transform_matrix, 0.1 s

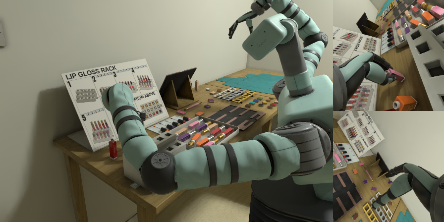R 377 -416 363, 0 0 -100, 100 0 0, 81, tips 13 -10 103, 18 89 104, 3 89 105. L 628 124 59, 0 1 -100, -14 99 1, 13, tips 13 -27 104, 17 -53 105, 3 -52 105. Base. Camera 225 791 466, 37 -85 -37, -92 -40 0
right matrix: 0.000 1.000 -0.001 0.377 1.000 0.000 0.001 -0.416 0.001 -0.001 -1.000 0.363; gripper: 0.081; thumb: 0.013 -0.010 0.103; index: 0.018 0.089 0.104; middle: 0.003 0.089 0.105
left matrix: -0.991 -0.136 -0.004 0.628 -0.136 0.991 0.006 0.124 0.003 0.007 -1.000 0.059; gripper: 0.013; thumb: 0.013 -0.027 0.104; index: 0.017 -0.053 0.105; middle: 0.003 -0.052 0.105
base: 0.000 0.000 0.000

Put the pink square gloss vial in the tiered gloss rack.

right matrix: 0.000 1.000 0.000 0.377 1.000 0.000 0.000 -0.416 0.000 0.000 -1.000 0.363
left matrix: -0.991 -0.136 -0.004 0.628 -0.136 0.991 0.006 0.124 0.003 0.007 -1.000 0.064; gripper: 0.000; thumb: 0.014 -0.042 0.099; index: 0.017 -0.044 0.102; middle: 0.004 -0.045 0.103
